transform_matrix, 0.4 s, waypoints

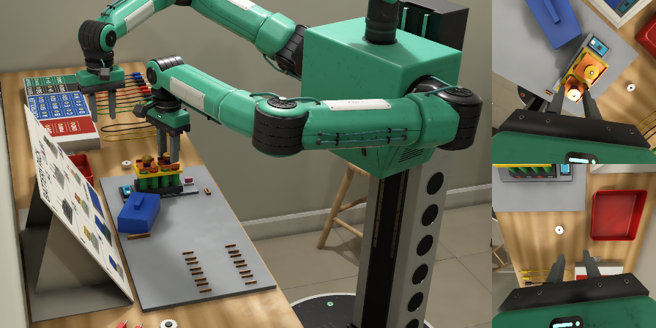R 547 -455 992, -1 1 -100, 99 -14 -1, 36. L 489 -233 960, 0 0 -100, 12 -99 0, 36. Camera 1294 1138 1767, -53 -71 -46, -81 59 3
right matrix: 0.140 0.990 -0.008 0.547 0.990 -0.140 0.012 -0.455 0.010 -0.010 -1.000 0.992; gripper: 0.036
left matrix: 0.993 0.121 -0.003 0.489 0.121 -0.993 -0.002 -0.233 -0.004 0.002 -1.000 0.960; gripper: 0.036

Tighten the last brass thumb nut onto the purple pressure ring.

left matrix: 0.807 0.590 0.001 0.490 0.590 -0.807 -0.005 -0.233 -0.002 0.005 -1.000 0.960
